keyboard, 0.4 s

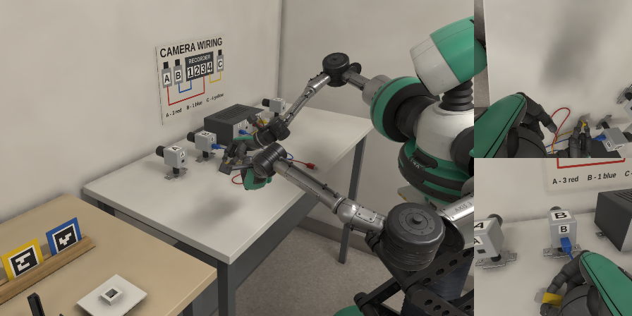R -34 581 1173, -56 76 -32, -51 -1 86, 5, tips 15 32 123, 16 60 124, 7 44 65, -10 40 58, -21 40 53. L 18 479 954, -26 2 96, -6 -100 0, 15, tips 15 -26 124, 15 -68 125, 6 -43 74, -10 -40 66, -22 -40 60. Base. Camera 612, 0 43 90, 100 0 0

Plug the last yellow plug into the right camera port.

R> r66 x5 thumb 1 3 -1 index 0 -3 -1 middle 0 1 0 ring 0 1 -1 little -1 1 -1 L> x1
